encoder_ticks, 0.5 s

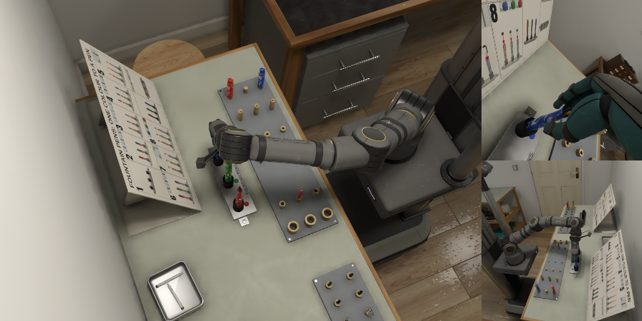R joints -33 62 -83 54 27 90 71, 563 -92 964, 0 0 -100, -12 -99 0, 22, tips 13 22 105, 18 58 106, 3 57 105. Torso joints 435. Base. Camera 776 476 2148, -19 -39 -90, -92 38 3
1672,2748,1106,2662,2355,3074,2859,22,13,22,105,18,58,106,3,57,105,435,0,0,2048

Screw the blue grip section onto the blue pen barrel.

1560,2689,1086,2842,2357,2886,2656,22,13,22,105,18,57,105,3,56,105,434,0,0,2048
